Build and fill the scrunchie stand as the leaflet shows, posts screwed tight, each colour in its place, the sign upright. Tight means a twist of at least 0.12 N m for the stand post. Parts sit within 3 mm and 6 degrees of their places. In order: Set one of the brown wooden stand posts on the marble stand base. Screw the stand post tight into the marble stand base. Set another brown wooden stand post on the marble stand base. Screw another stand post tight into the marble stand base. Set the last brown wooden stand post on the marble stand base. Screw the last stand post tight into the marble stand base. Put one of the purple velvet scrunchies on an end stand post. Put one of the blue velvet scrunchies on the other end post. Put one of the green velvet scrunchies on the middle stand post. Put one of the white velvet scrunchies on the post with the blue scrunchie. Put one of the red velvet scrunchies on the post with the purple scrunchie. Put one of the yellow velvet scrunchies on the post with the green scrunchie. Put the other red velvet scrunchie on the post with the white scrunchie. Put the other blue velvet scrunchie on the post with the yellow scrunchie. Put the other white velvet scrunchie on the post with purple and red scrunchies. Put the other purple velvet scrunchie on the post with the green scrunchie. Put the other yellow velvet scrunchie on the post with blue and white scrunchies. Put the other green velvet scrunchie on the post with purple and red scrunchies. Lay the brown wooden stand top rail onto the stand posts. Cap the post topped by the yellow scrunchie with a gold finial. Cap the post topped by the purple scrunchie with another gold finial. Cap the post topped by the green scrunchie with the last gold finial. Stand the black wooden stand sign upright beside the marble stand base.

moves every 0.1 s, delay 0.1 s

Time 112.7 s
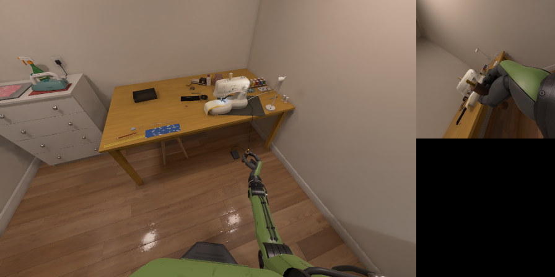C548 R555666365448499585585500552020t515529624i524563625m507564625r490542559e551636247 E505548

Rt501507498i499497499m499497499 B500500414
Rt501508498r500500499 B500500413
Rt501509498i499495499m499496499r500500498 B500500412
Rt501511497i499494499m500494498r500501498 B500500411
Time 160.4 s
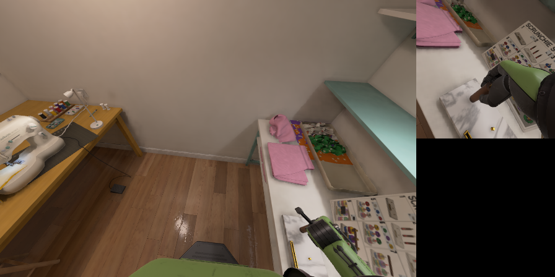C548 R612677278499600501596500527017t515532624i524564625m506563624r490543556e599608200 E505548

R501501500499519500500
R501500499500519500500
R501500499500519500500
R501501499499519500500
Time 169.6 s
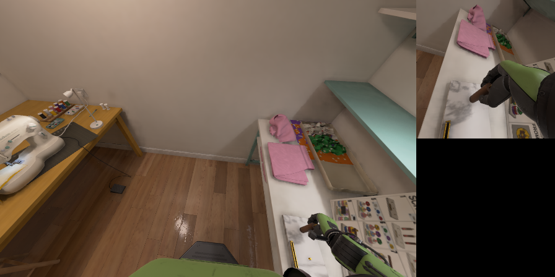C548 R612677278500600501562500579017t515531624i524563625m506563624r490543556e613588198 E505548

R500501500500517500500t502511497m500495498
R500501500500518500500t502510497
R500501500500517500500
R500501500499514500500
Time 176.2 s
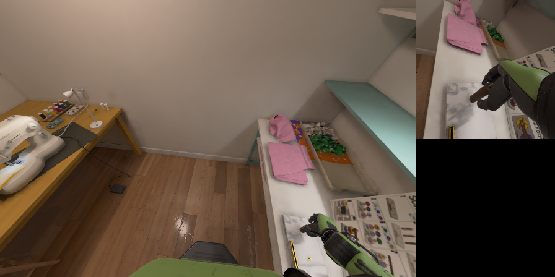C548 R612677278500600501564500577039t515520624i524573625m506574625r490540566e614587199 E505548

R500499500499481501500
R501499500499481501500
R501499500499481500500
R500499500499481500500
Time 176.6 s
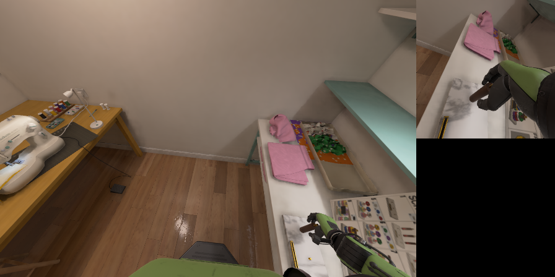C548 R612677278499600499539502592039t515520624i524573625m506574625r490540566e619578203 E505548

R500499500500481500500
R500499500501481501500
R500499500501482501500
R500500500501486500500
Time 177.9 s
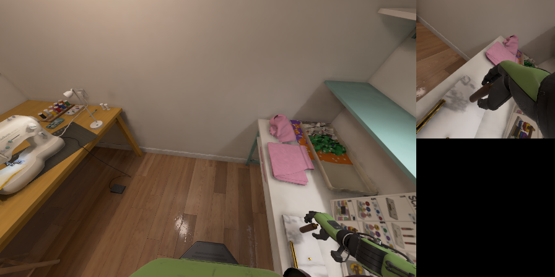C548 R612677278499600499500501600027t515526624i524567625m506568625r490540566e622573208 E505548

Rt502524492i498489496m500490496r500500497
Rt504536483i497482493m499484492
Rt503526489i498486495m499489495r500500497
R499499501t502522492i498487496m499490497r500500497
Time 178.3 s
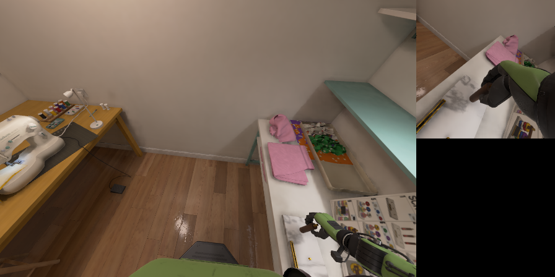C548 R612677278499600499500501600016t515533623i524565625m506563624r490540563e622573208 E505548

Rt502520493m500491497
Rr500500497
Rt502517494i499490497m501494497r500501497
Rt502513496i499492498m501496499
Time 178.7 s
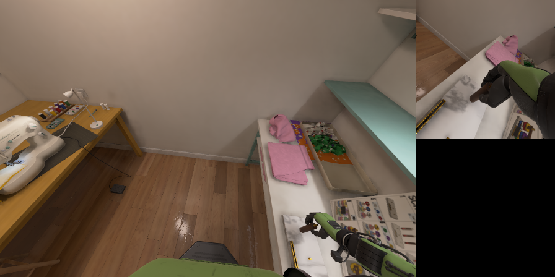C548 R612677278499600499500501600016t515533623i524564625m505563624r490540560e622573208 E505548

R499499500500503500500t502512496i499493498r500501497
R499499500499507500500t501513496i498492498r500501498
R499500500499512500500t501511497i499493499m500496499r500501498
R499500501499516500500t501510497i499493498r500501499
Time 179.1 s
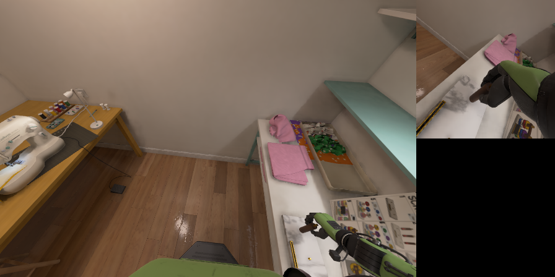C548 R612677278499600499507501600017t515532623i524565625m506563624r490542557e621574207 E505548

R499500500499518500500t502510497r500501499
R499500500500518500500i499495498m500497498
R499500500500518499500t503510497
R499500500501518499500t503512496i498494498m500496498
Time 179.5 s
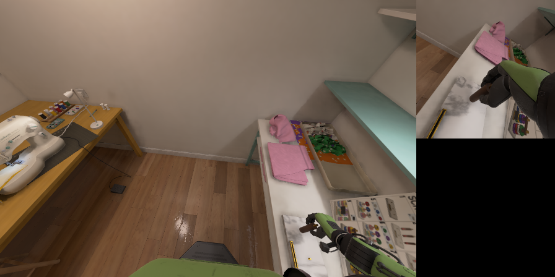C548 R612677278499600499533501595017t514532623i524564625m506563624r490543556e619579203 E505548

R499500500501518500500t504514496i498493498m499494498
R500500500501518500500t504516495i498491498
R500501500501518499500t504518494i498490497m499492497
R500501500501517499500t503520493i498488497m500491497
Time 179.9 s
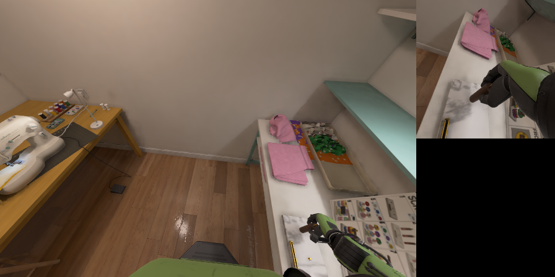C548 R612677278499600500556500583016t515532623i524564625m506563624r490543556e614587199 E505548

R500501500500517499500t503521493
R500501501500518500500t503520493
R500501501500518500500
R500501500500517500500t503517495i499490497m500493498
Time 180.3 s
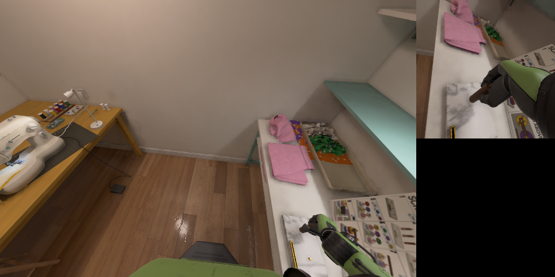C548 R612677278500600501576499565016t515532623i524564625m506563624r490543556e608596197 E505548

R500501500500514500500t503515495i499491497m500494497
R500501501500510500500t503513496i499492498m500495498
R500501501500505500500t503511497i498493498
R500501500t503510497m500496498
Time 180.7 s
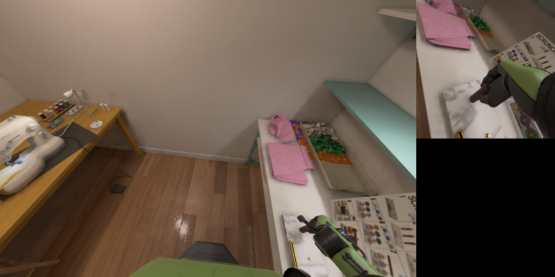C548 R612677278500600501587499550016t515532624i524564625m506563624r490543556e605601197 E505548

hold
Ri499493498
Rt503512497i499492498m500495499
R500501500500503500500t503514496i499491497m500494498
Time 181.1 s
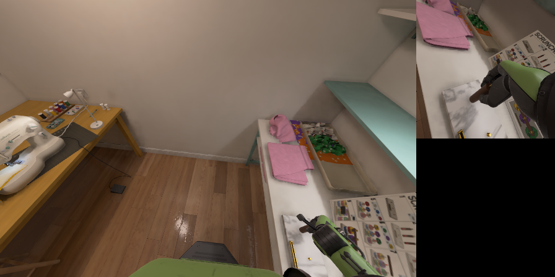C548 R612677278500600501587499550017t515532624i524564625m506563624r490543556e604601197 E505548

R500501500499507500500
R500501501499512500500
R500501501500515500500t503513496
R501501500500517501500
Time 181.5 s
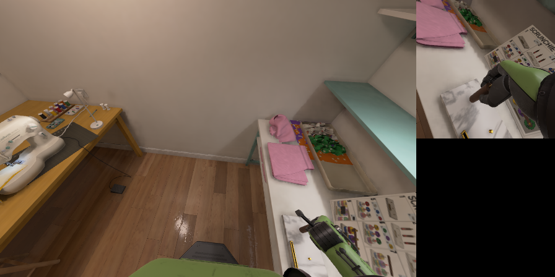C548 R612678279500600501594500535016t515532624i524564625m506563624r490543556e601606199 E505548

R501501500500518501500
R501501500499518500500
R501501500499518500500
R501501500500518500500
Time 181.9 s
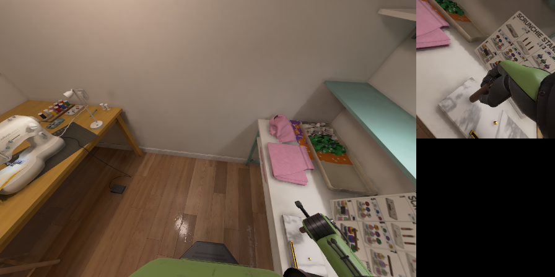C548 R612678278499600500600501509016t515532624i524564625m506563624r490543556e596613203 E505548

R501501499500518500500
R501501499500518500500
R501501499499518500500
R501500500499518500500
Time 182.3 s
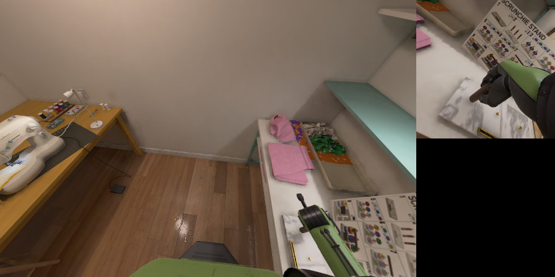C548 R612678278499600501599501483016t516532624i524564625m506562624r490543556e592618208 E505548

R500500500500518499500
R500500500500518499500
R500500499499517499500
R500500499499514499500
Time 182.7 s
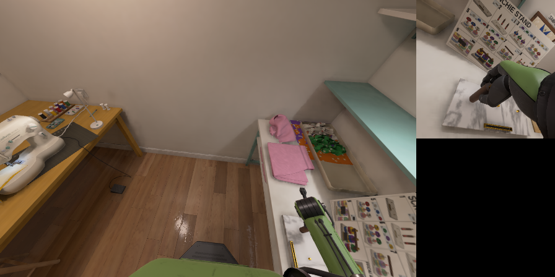C548 R612677278500600501591500458016t516532624i524564625m506562624r490543556e589622214 E505548

R500500499500510499500
hold
hold
Rt501510497i498494498m500497499
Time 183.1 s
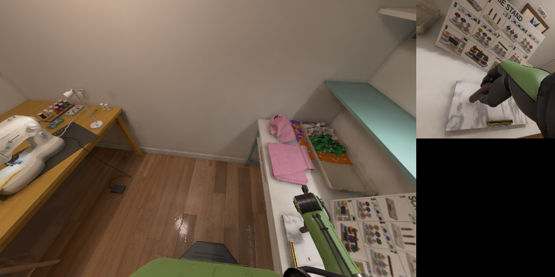C548 R612677278501600501587499450016t516532624i524564625m506562624r490543556e588623216 E505548

R501500499499500500500t500503499i499498499m500499499
Rt500499500i500501500m500501500
Rt500498500i500502500m500502500
Rt500497500i500503500m500504500
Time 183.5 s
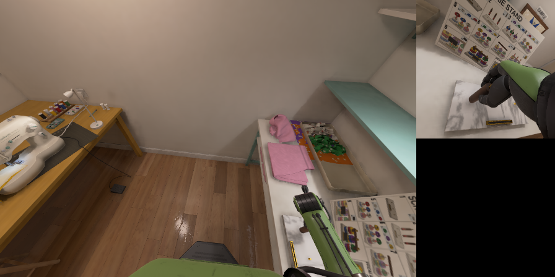C548 R612678278501600500587499450020t516529624i524565625m506563624r490543556e588623217 E505548

R500500500t500497500i500504500m500505500
Rt500491500i500508500m500508501r500498504
Rt499492500m500507501r500499505
Rr500499505
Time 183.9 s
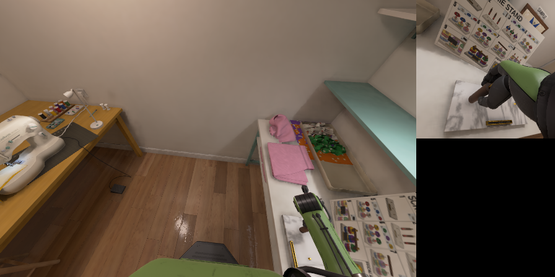C548 R612678278501600500587499450035t516522624i524572625m506571625r490541559e588623217 E505548

Rm501503500r500499506
Rr500499505
Rm500501500r500499504
hold
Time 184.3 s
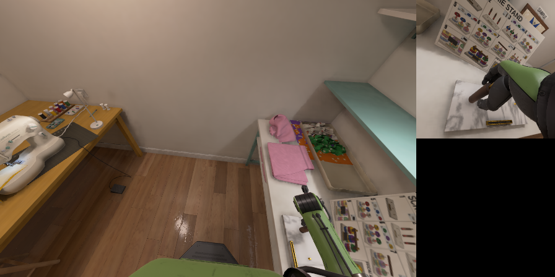C548 R612678278501600500587499450039t515520624i524574625m506574625r490540565e588623217 E505548

R500500500500497500500r500500501
R500500500501493500500
R500500500501487501500
R500500500500483501500
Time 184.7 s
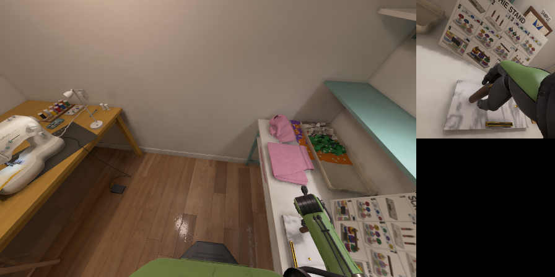C548 R612678278500600501591500459039t515520624i524574625m506574625r490540566e589622214 E505548

R500500500500481501500
R500500500500481501500
R500500500500481500500
R500500500500481500500
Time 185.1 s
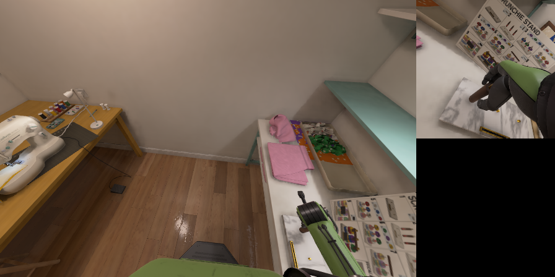C548 R613678278499600500599501486039t515520624i524574625m506574625r490540566e593618208 E505548

R499500500500481500500
R499500500501481500500
R499500500501481500500
R500500500500481499500
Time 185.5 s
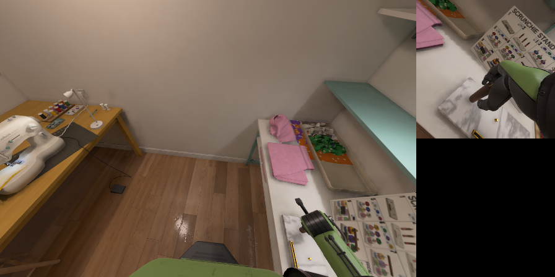C548 R612678278499600501599501515039t515520624i524574625m506574625r490540566e597612202 E505548

R500500500500481499500
R500500500501482499500
R499500500501482500500
R499501500500481500500
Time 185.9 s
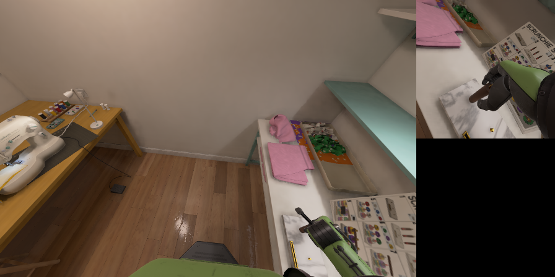C548 R612678278500600501591500541039t515520624i524574625m506574625r490540566e602604198 E505548

R499501500500481500500
R500500500500481500500
R500500500500481500500
R500500500500481500500
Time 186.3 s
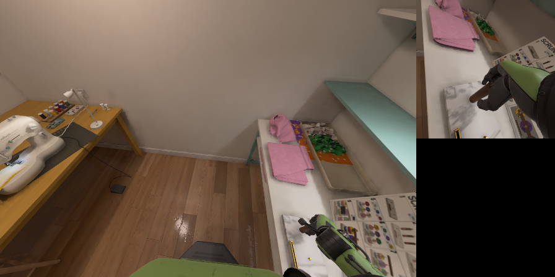C548 R612678278500600501576499565039t515520624i524574625m506574625r490540566e608596197 E505548

R500500499500481501500
R501500499500481501500
R501499500499482500500
R500499501499482500500
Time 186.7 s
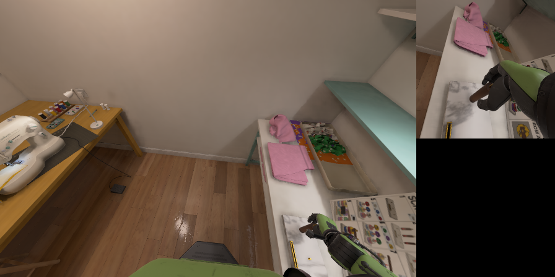C548 R612678278500600500555500583039t515520624i524574625m506574625r490540566e614586199 E505548

R500499500499481501500
R500499500499481501500
R501499500499481500500
R500499500499481500500
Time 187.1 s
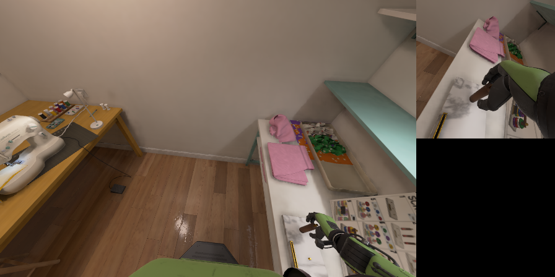C548 R612677278499600499530501596039t515520624i524574625m506574625r490540566e619578204 E505548

R500500500500481501500
R500500500501482501500
R500500500501486500500
R500500500501490500500
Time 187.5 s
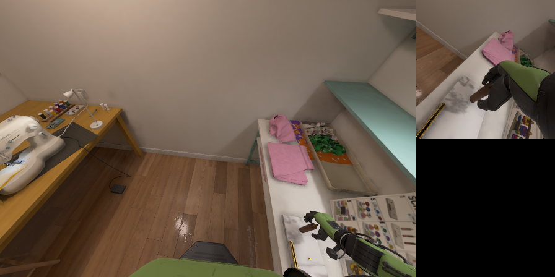C548 R612677278499600499505501600039t515520624i524574625m506574625r490540566e622574207 E505548

hold
hold
hold
Rt500508500i500492500m500493500
Rt500503500i499498500m500499500
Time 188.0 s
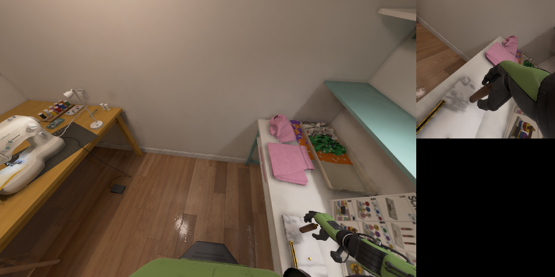C548 R612677278499600500500500600037t515521624i524573625m506573625r490540566e622573208 E505548

Rt501517497i499492499m500493498r500500498
Rt500503500i500496500m500496500r500500501
Rm500497501r500500501
Rt499493502i500497501m500498502
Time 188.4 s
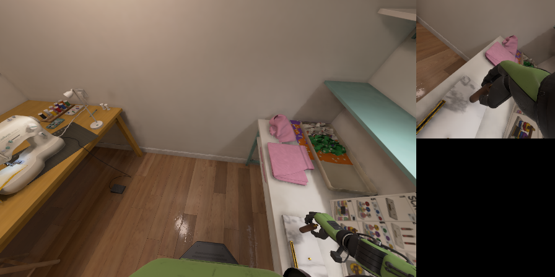C548 R612677278499600500500500600022t515529624i524566625m506567625r490540566e622573208 E505548

Rt500495501i500497501m500496501
Rt501512497i499494498m500494498r500500499
Rt503530489i498487495m500488494r500500497
Rt504537484i497483493m500485492
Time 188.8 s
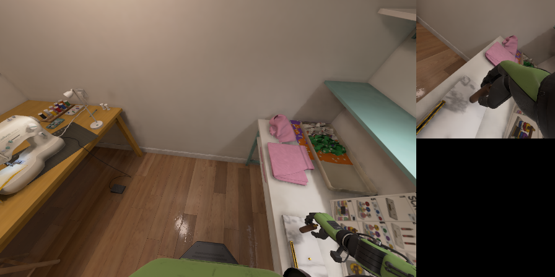C548 R612677278499600500500500600017t515531623i524563625m506563624r490541565e622573207 E505548

Rt503529488i498485495m500488494r500500497
Rt503527489i498484494m499487494r500500497
Rt503525490i498485495m499487495
Rt502521492i497487496m499489496r500500497
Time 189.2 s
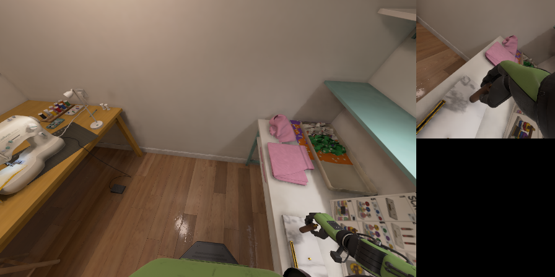C548 R612677278499600500500500600015t515533623i525563625m506563624r490541561e622573207 E505548

Rt502518494i497489497m500491497r500500497
Rt501515495i498491497m500493497
Rt501513496i499492497m501494497r500501497
Rt501510497i499494498m501496498
Rt501509497
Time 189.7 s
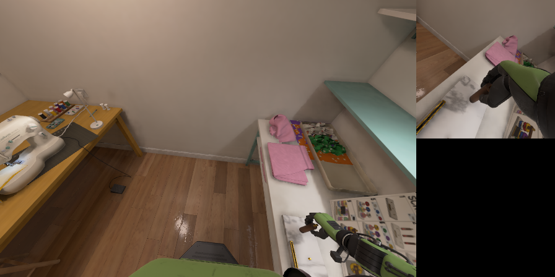C548 R612677278499600500500500600017t516532623i524564625m506563624r490542557e622573207 E505548

Rt501511497i498493498m500495498r500501499
Rt501513497i498492498
Rt501515495i498491497m499493497r500501499
hold
Rt501514495
R499500500499501500500m500494498
R499500500499505500500
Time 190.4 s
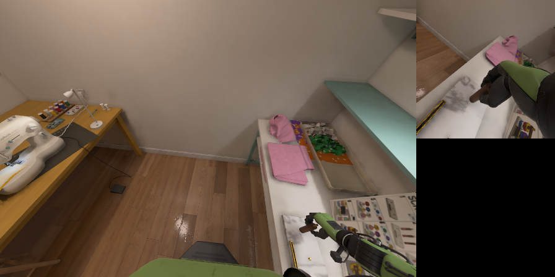C548 R612677278499600500501500600016t515532623i524564625m505563624r490543556e622573208 E505548

R500501501500509500500
R500501501500514500500
R500500500500517500500t502516495m500494498
R500500500500518501500
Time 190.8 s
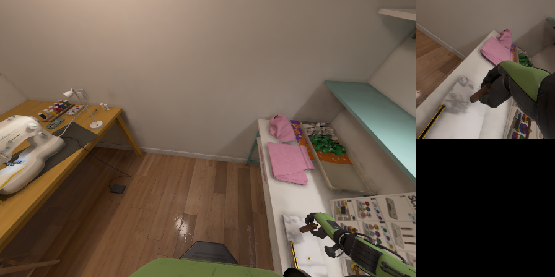C548 R612677278499600499519501598016t515532623i524563625m506562624r490543556e621576205 E505548

R500500500500518501500
R500500500500519500500
R500499499500519500500
R500499499500518500500
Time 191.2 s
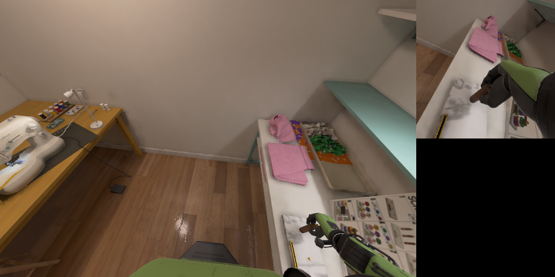C548 R612677278498600500545501589016t515532623i524563625m505563625r490543556e617581201 E505548

R500499499500517500500
R500499499501518500500
R499500499501518499500
R499500499500518499500t502514495
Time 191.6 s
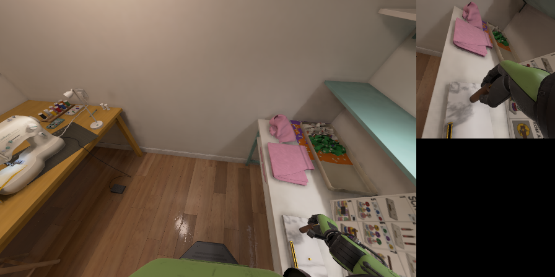C548 R612677278498600501567500575016t515532623i524564625m505563625r490543556e612589198 E505548

R499500500500518499500
R500500500499518499500
R500500501499515499500
R500500501499512499500
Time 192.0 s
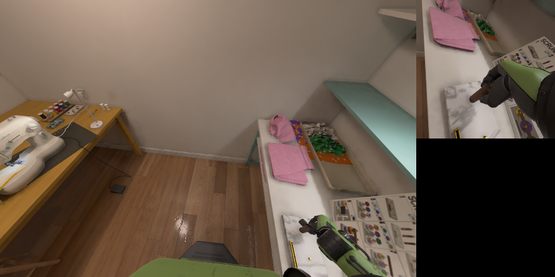C548 R612678278500600501583499555016t516532623i524564625m505563625r490543556e606599197 E505548

R500500500500507500500
R500500500500503500500
hold
hold
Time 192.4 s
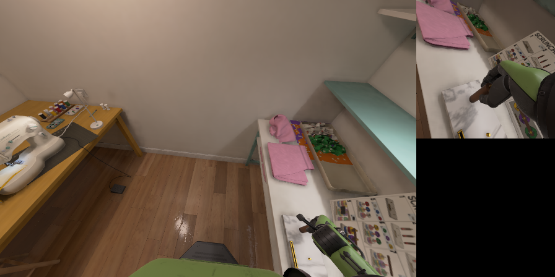C548 R612678278500600500587499550016t516532623i524564625m505563625r490543556e604601197 E505548

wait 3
Rt501515495i499490497
hold
hold
R500499499
hold
Rt500514496
hold
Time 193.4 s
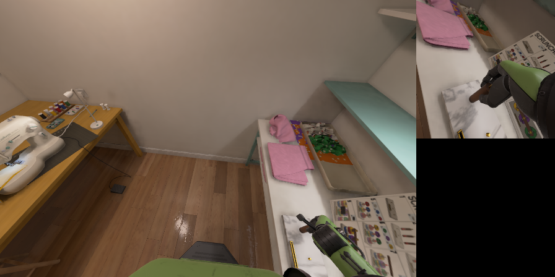C548 R612677278500600500587499550016t516532623i525563625m505563625r490543556e604601197 E505548

hold
R500500499500503500500t500513496i498492498
R500500499500507500500
R500499500500512500500m501495498
R500499500500516500500
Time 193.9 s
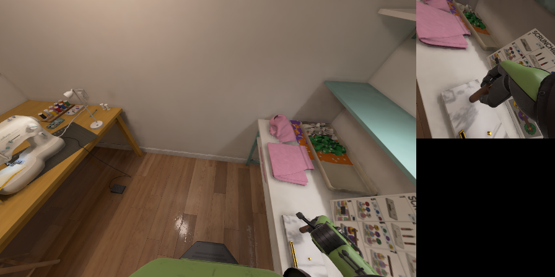C548 R612677278500600500591500541016t515532623i524564625m506563625r490543556e602604198 E505548

R500499500500518500500t501512497
R500500500500518500500i498493498
R500500500500518500500t501511497m499495498
R500500499500518500500m499496498
